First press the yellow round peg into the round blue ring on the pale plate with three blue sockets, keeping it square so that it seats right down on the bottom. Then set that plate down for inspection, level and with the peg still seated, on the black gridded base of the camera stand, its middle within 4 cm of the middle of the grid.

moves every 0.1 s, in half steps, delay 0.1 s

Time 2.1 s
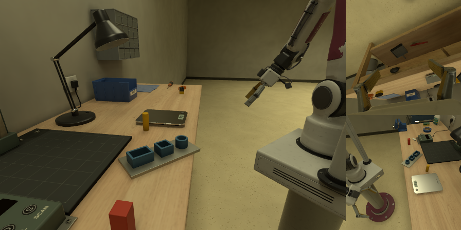C520 R591563470448584518463497407144

hold
R488496495
R471490487
R442482476500498498500
R417474465500496498500
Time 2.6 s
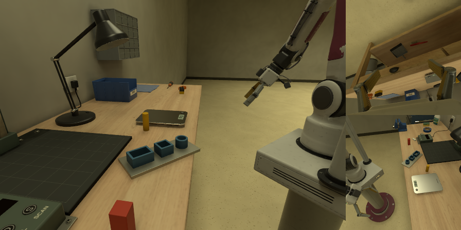C520 R589562469448584518463497407144

R396468455500494496500
R387462450500492496500
R383462449500488496500
R381462449500486496460
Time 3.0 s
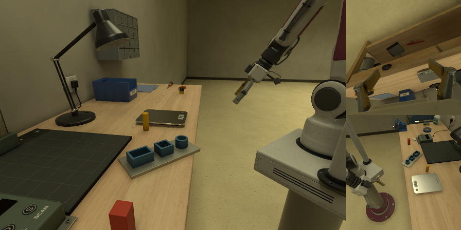C520 R572557462450585517466498406144

R379466447500486496460
R377468447500486496460
R377472447498486496500
R377474447498484496500
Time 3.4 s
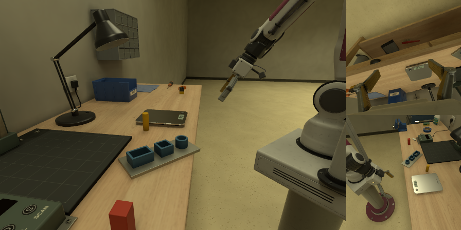C520 R552552453452587513473500404144

R377478447499484494500
R375482447499484494500
R375486447499484494460
R375490447498484496460
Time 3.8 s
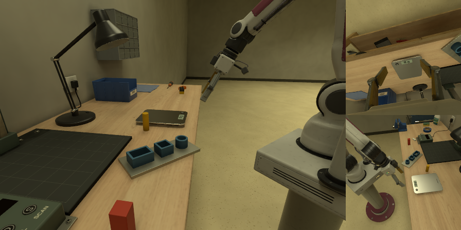C520 R532548444455589509481500402098

R375494445498484496500
R375498447498484496500
R375500447498484496500
R375504447498486498500
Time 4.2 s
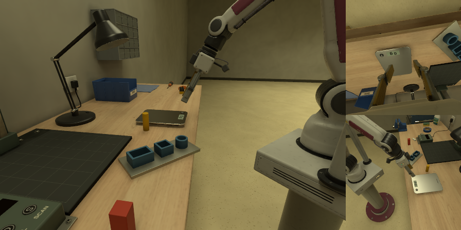C520 R511547435458590505490500401065

R383506449498488498500
R390506452498490498500
R406506460500492498500
R421504466500494500500
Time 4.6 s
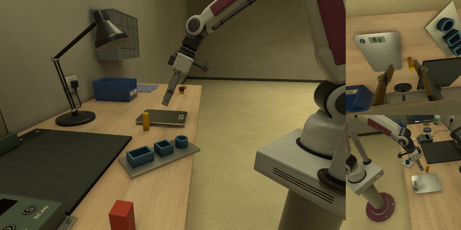C520 R491548427460592501497500400065

R440504474
R456502481
R471502489
R483502494
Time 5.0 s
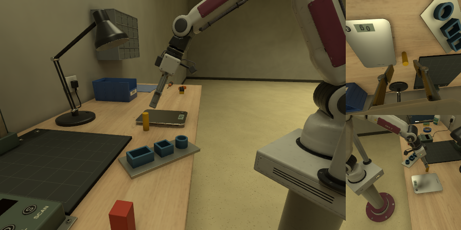C520 R482549423460592501499500400065

hold
hold
hold
hold
R494514499
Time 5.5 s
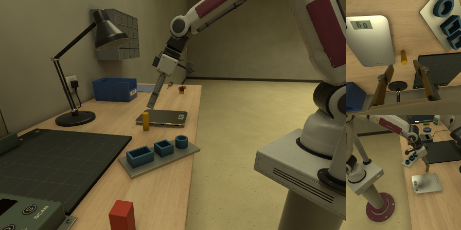C520 R480549422460591501499500400065

R486530499500498500500
R476550497
R470562497
R470562499
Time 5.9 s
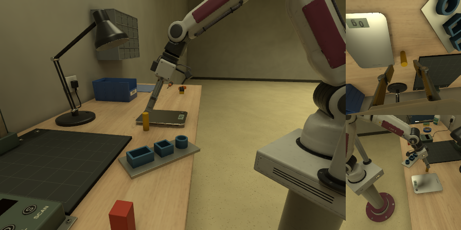C520 R477554422460591500500500400065

R472556499
R480542500500500500500
R486530499
R492516499
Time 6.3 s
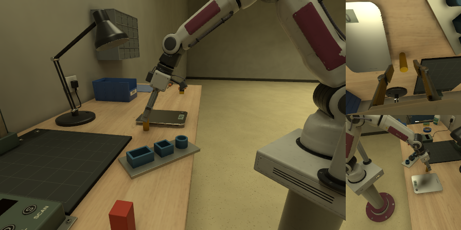C520 R473563422460592500500500400065

hold
hold
R500500500500500500460
R500500500500500500460
R500500500500500500460
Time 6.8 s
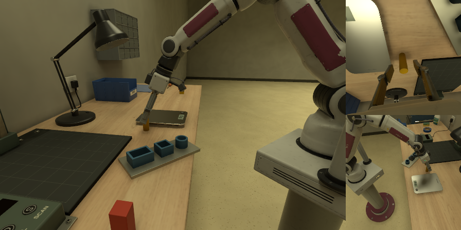C520 R472564422460592500500500400065

hold
R500500500500500500460
R500500500500500500471
hold
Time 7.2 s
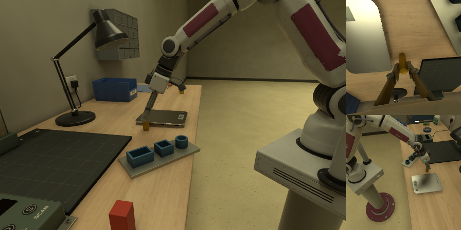C520 R472564422460592500500500400025

hold
hold
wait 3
R500480500500498500500
R502458498500496500500
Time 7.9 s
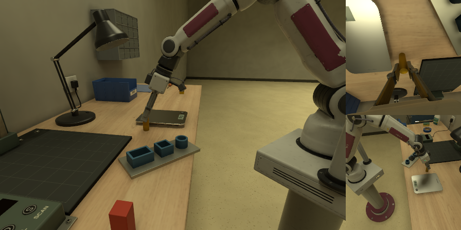C520 R472564422460592500500500400023

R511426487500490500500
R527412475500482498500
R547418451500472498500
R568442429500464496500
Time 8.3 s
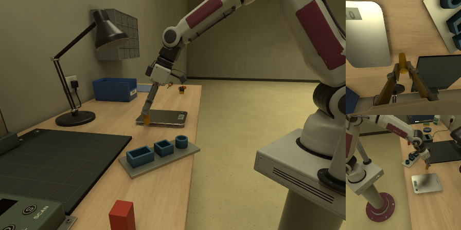C520 R474555420460592498505500400023

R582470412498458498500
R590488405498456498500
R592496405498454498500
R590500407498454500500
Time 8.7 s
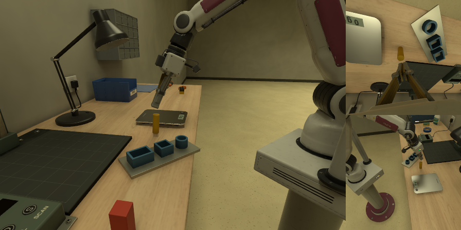C520 R486547407462592490526500403000

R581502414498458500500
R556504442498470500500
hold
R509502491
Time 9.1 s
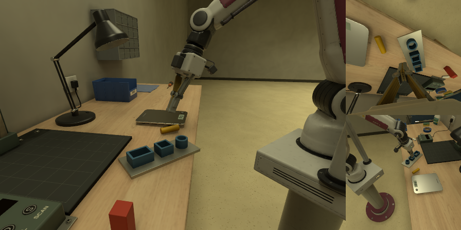C520 R500547393465592481548501412000

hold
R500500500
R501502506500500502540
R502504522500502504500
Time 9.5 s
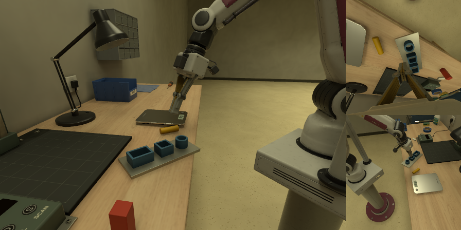C520 R501547392466592480550500414000

R504508543497504508500
R505516567493508513500
R507522583490510521500
R507528589487512525500
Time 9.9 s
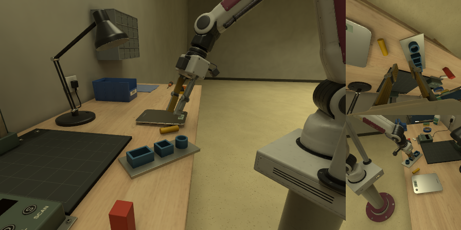C520 R501549399461589479548500412040

R505530583487512527500
R505530571487512527500
R504526557489512525500
R504518541492510521500
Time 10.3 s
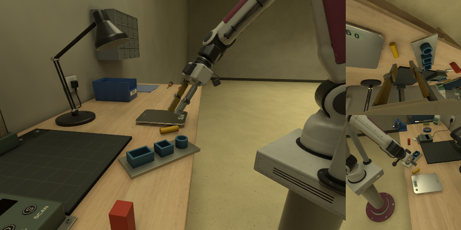C520 R502554412446580475542500409040

R501512528494508515500
R500508516
R499504508
R500502504500500502500
